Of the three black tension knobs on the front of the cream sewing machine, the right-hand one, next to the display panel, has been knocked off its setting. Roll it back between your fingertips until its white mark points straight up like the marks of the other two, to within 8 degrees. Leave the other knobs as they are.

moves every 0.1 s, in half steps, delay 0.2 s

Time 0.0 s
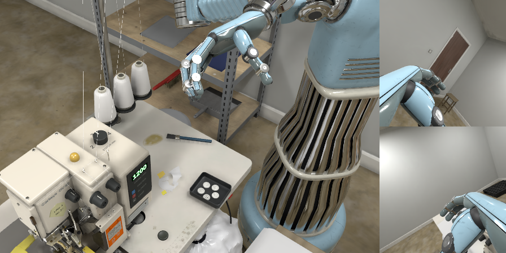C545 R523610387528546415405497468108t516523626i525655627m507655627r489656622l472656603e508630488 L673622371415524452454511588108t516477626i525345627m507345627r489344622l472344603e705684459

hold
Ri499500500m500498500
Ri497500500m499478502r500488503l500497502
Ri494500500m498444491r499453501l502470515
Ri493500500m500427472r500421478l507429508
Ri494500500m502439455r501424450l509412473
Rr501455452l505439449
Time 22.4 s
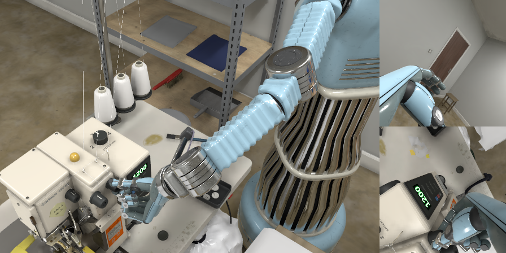C545 R468680381405502530504600506000t517572628i517605627m506570590r491563568l478562559e558624412 L673622371415524453454511588108t516477626i525345627m507345627r489344622l472344603e705684459

Rt499494500i500505500
Rt499495500
Rt500496500i499502500
Rt502498500i498501500
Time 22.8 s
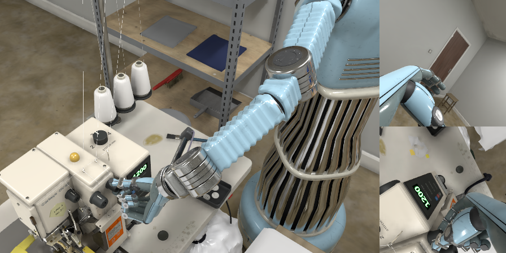C545 R468680381405502530504600506004t517569628i518609627m506570590r491563568l478562559e558624412 L673622371415524452454511588108t516477626i525345627m507345627r489344622l472344603e705684459

hold
Rt502502500i499499500
Rt500507499i500493500
Rt500512498i502487499
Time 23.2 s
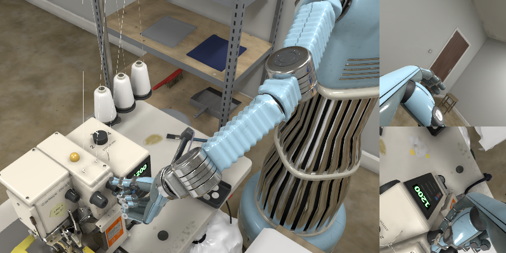C545 R468680381405502530504600506009t519565629i516610627m506571590r491563568l478562559e558624412 L673622371415524452454511588108t516477626i525345627m507345627r489344622l472344603e705684459

Rt499514497i502484498
Rt497510498
hold
Rt497509498
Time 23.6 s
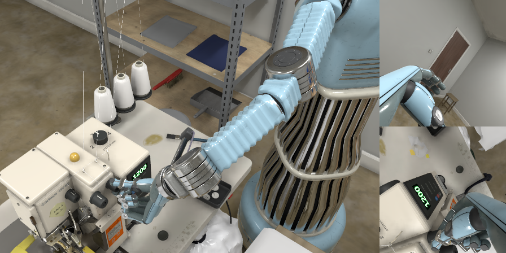C545 R468680381405502530504600506000t519572628i517605628m506570590r491563568l478562559e558624412 L673622371415524453454511588108t516477626i525345627m507345627r489344622l472344603e705684459

hold
hold
hold
Ri502488497
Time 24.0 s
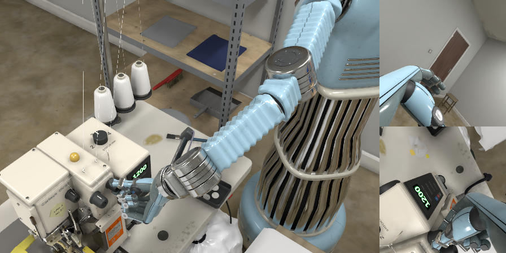C545 R468680381405502530504600506000t518572628i517605628m506570590r491563568l478562559e558624412 L673622371415524453454511588108t516477626i525345627m507345627r489344622l472344603e705684459

hold
hold
Rt501507498i501490498
Rt501500499i500498499
Rt500495500i499504500
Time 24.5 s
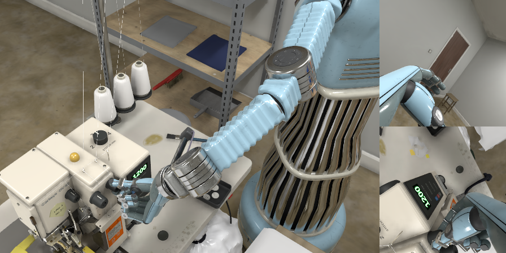C545 R468680381405502530504600506000t518572628i517605627m506570590r491563568l478562559e558624412 L673622371415524453454511588108t516477626i525345627m507345627r489344622l472344603e705684459

Rt500494500i499505500
hold
hold
hold
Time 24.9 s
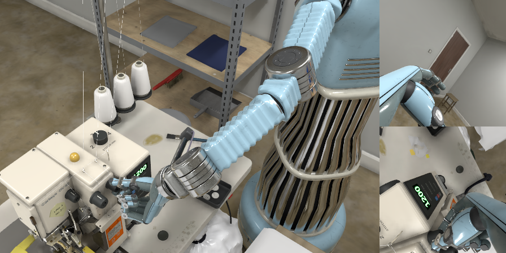C545 R468680381405502530504600506006t519568628i517609627m506570590r491563568l478562559e558624412 L673622371415524453454511588108t516477626i525345627m507345627r489344622l472344603e705684459

hold
Rt499501500m500499497r500500501
Rt498502498i500501500r500500503l501499503
Rt498501498l502499504
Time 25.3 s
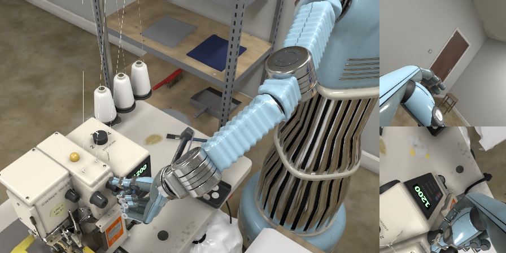C545 R468680381405502530504600506009t519565629i516610627m506571590r491563568l478562559e558624412 L673622371415524453454511588108t516477626i525345627m507345627r489344622l472344603e705684459

Rt498506500i500495500m501498493r500500503
Rt499509499i500495500
hold
Rt499504498i500495500m500499497
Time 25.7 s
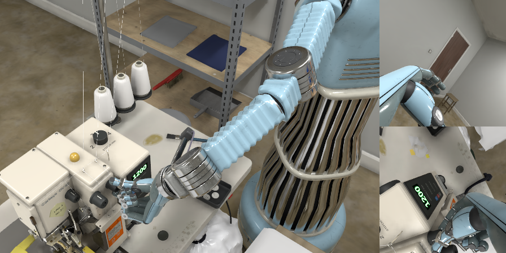C545 R468680381405502530504600506005t517568628i517609627m507570585r491563571l480561562e558624412 L673622371415524453454511588108t516477626i525345627m507345627r489344622l472344603e705684459

Rt498501500i500498499m500499497
Rt499504500i501494499m500499496r499500497l500500497
Rt499507499i502491498m500499496r500499496
Ri502490498m500499496l501500496
